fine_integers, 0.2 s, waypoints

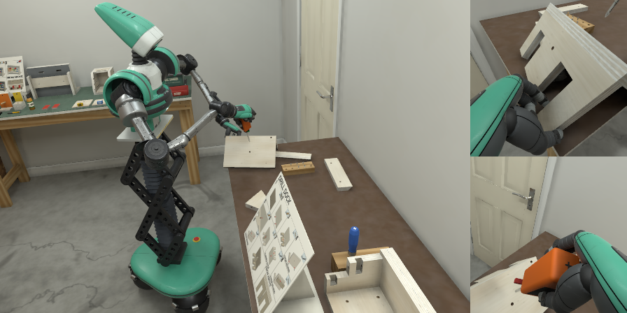R 456 8 269, 2 51 -86, 83 47 29, 35, tips 7 18 123, 24 66 125, 7 70 126, -10 43 55, -22 42 51. L 348 224 28, 0 -57 -82, -100 1 -1, 21, tips 16 -23 124, 15 -72 125, 6 -45 63, -10 -43 56, -22 -42 51. Base. Camera 714 -1606 971, -17 86 -48, 99 15 -8
45607,762,26871,-13387,-24835,-6902,3513,651,1810,12350,2396,6623,12500,673,7022,12561,-1036,4303,5546,-2220,4225,5066,34846,22399,2844,18596,-18877,5924,2060,1570,-2256,12436,1480,-7151,12541,647,-4480,6299,-1019,-4280,5602,-2184,-4154,5070,0,0,0

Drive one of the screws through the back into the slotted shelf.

51158,795,26316,-14866,-24985,-5379,2013,1412,5535,11259,2148,5095,12004,560,5204,11817,-1067,4234,5608,-2172,4219,5073,34858,22442,2843,18625,-18861,5915,508,2127,-6303,10809,2262,-2940,10545,647,-4482,6290,-1033,-4307,5591,-2145,-4152,5063,-5,-7,2
